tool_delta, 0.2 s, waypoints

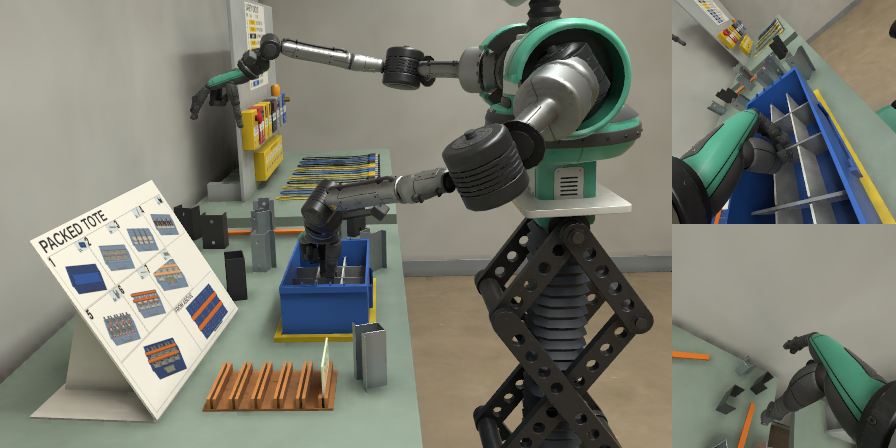R -302 176 1764, -20 98 3, -97 -21 14, 96, tips 15 -12 123, 23 106 124, 6 106 125, -10 40 66, -21 39 59. L -31 443 1293, -2 99 13, 8 13 -99, 0, tips 14 -41 124, 23 -52 126, 6 -54 125, -10 -43 56, -22 -42 51. Base. Camera 507, -1 25 97, 100 4 0

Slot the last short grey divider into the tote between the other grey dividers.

R500501500t500500500i499500500m500500500r500499501l500500501 L500501501499501500500t500501500i500499500m501499500r500501500l501501501 B500500500
